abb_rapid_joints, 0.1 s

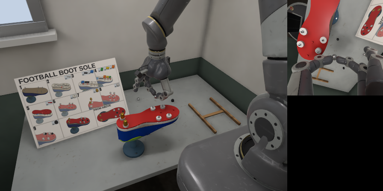R joints 6 23 16 121 -22 43 -13, 508 62 187, 1 0 -100, 94 33 1, 9, tips 0 -19 158, 30 96 176, 0 13 161, -30 95 176. Torso joints 806. Base. Camera -78 331 656, 76 -28 -59, -36 -93 -2
MoveAbsJ [6.0,23.0,16.1,121.1,-22.0,42.6,-13.0], vmax, fine, tool0;
g_MoveTo 8.5;
Set_thumb [0.0,-18.7,158.2];
Set_index [30.3,96.0,176.1];
Set_middle [0.0,13.1,160.6];
Set_ring [-30.3,94.8,176.1];
Set_torso [806.0];
Set_base [0.0,0.0,0.0];

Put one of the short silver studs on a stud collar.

MoveAbsJ [4.3,19.4,17.1,125.1,-20.8,42.6,-10.5], vmax, fine, tool0;
g_MoveTo 0.0;
Set_thumb [0.0,-13.4,155.5];
Set_index [30.3,96.2,175.7];
Set_middle [0.0,4.7,156.2];
Set_ring [-30.3,94.5,176.2];
Set_base [0.0,0.1,0.0];
